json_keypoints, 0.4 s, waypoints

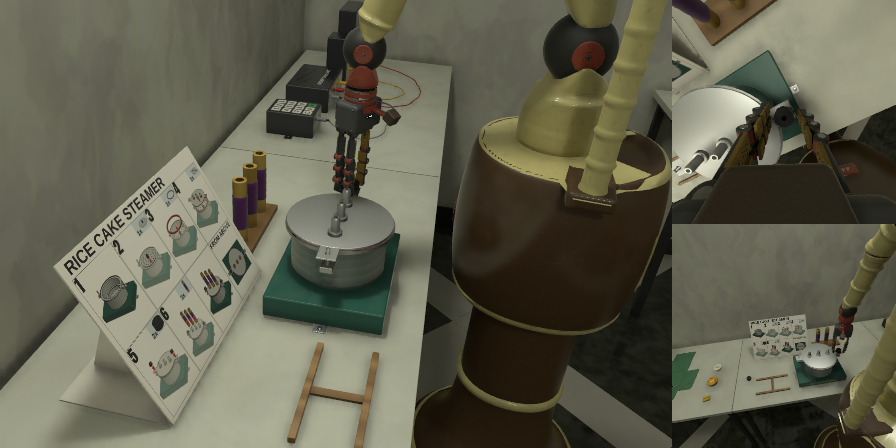R 420 76 172, 1 0 -100, -35 -94 0, 45. Base. Camera 141 1211 760, 22 -83 -51, -95 -30 6
{"arm": {"points": [418.5, 76.2, 291.9, 430.9, 106.6, 172.1, 408.4, 45.9, 171.8]}, "base": [0.0, 0.0, 0.000]}

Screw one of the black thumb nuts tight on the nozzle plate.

{"arm": {"points": [418.3, 75.5, 291.1, 423.8, 87.3, 171.1, 415.2, 64.0, 171.0]}}
